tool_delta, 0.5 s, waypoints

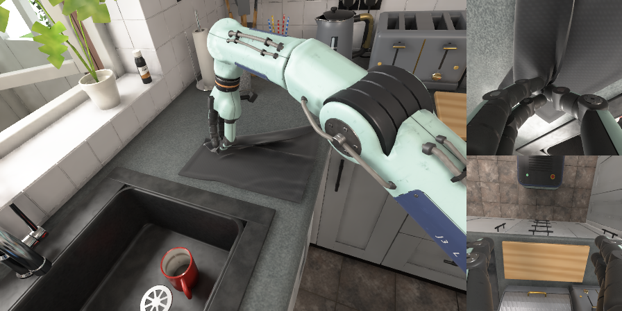R 698 190 350, 0 100 0, -91 0 41, 152, tips 0 -92 177, 15 90 178, -15 90 178. L -95 474 583, -23 97 0, 39 9 -92, 0, tips 0 11 177, 15 -8 178, -15 -6 179. Camera 1449, -9 67 74, 99 13 0

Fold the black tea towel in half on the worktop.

R500500500 L505479482509500509500t500478489i500516492m500517491
